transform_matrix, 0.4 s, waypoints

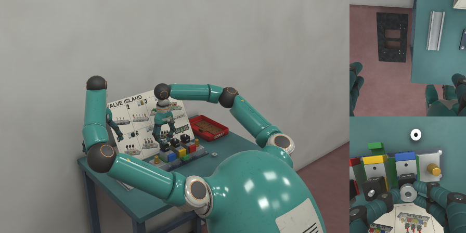R 531 20 129, -1 0 -100, 5 100 0, 16, tips 0 -18 145, 12 15 146, -12 15 146. L 470 346 261, 0 0 -100, 0 -100 0, 126, tips 0 75 145, 12 -74 147, -12 -74 147. Base. Camera -750 920 1007, 72 -54 -44, -61 -79 -3
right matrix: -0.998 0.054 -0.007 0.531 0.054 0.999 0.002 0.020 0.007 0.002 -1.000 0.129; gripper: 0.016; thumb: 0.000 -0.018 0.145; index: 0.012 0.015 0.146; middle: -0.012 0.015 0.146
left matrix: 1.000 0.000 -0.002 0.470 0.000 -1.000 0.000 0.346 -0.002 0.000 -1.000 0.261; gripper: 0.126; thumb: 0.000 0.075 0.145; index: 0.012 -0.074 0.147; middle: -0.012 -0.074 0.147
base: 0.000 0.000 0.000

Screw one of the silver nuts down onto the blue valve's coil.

right matrix: -0.570 0.822 -0.004 0.530 0.822 0.570 0.005 0.021 0.007 0.000 -1.000 0.130; gripper: 0.002; thumb: 0.000 -0.004 0.139; index: 0.012 0.006 0.142; middle: -0.012 0.005 0.142
left matrix: 1.000 0.000 0.000 0.470 0.000 -1.000 0.000 0.346 0.000 0.000 -1.000 0.261
base: -0.001 0.000 0.000
